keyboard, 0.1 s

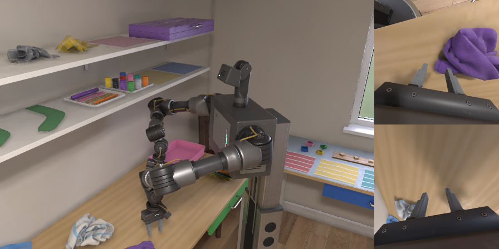R -166 999 1590, -20 97 -16, 98 20 -5, 44. L -131 1049 1253, 0 100 0, -82 0 -57, 44. Base. Camera 1152, 1 38 92, 100 -2 0

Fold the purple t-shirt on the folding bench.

L> a7 f13 w2 e2 z2
